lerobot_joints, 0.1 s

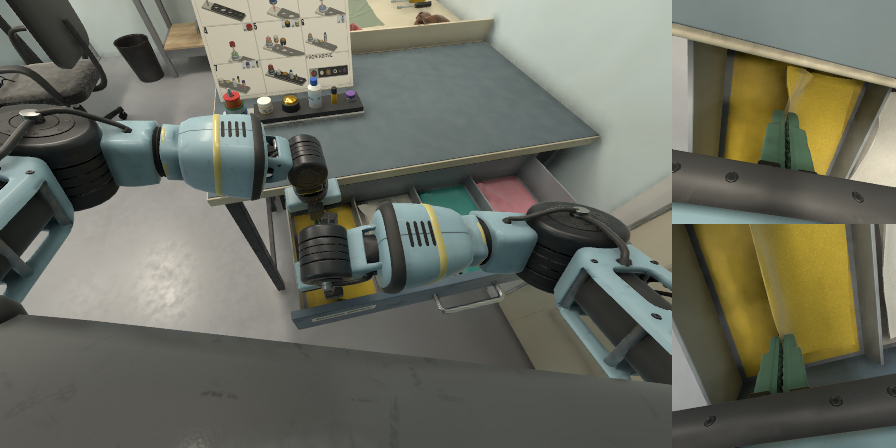R joints 98 8 -96 108 -125 92 -96, 385 33 732, 19 -2 -98, 29 -95 8, 2. L joints 114 23 -106 90 78 -67 89, 539 84 731, 11 -4 -99, 31 -95 7, 2. Torso joints 356. Base. Head 6 57. Camera 201 7 1243, 54 5 -84, 10 -100 0
{"right_j1.pos": 97.7, "right_j2.pos": 8.1, "right_j3.pos": -95.7, "right_j4.pos": 108.1, "right_j5.pos": -124.8, "right_j6.pos": 92.1, "right_j7.pos": -96.1, "right_grip.pos": 2, "left_j1.pos": 113.5, "left_j2.pos": 22.5, "left_j3.pos": -106.1, "left_j4.pos": 90.0, "left_j5.pos": 77.7, "left_j6.pos": -67.1, "left_j7.pos": 89.4, "left_grip.pos": 2, "t1.pos": 356.3, "forward.pos": 0.0, "left.pos": 0.0, "turn_left.pos": 0.0, "pan.pos": 5.7, "tilt.pos": 57.3}

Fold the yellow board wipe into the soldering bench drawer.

{"right_j1.pos": 97.0, "right_j2.pos": 6.9, "right_j3.pos": -96.5, "right_j4.pos": 106.8, "right_j5.pos": -125.7, "right_j6.pos": 91.6, "right_j7.pos": -95.8, "right_grip.pos": 0, "left_j1.pos": 112.8, "left_j2.pos": 23.6, "left_j3.pos": -106.5, "left_j4.pos": 90.7, "left_j5.pos": 76.7, "left_j6.pos": -66.4, "left_j7.pos": 89.4, "left_grip.pos": 0, "t1.pos": 356.3, "forward.pos": 0.1, "left.pos": -0.1, "turn_left.pos": 0.0, "pan.pos": 5.8, "tilt.pos": 57.2}
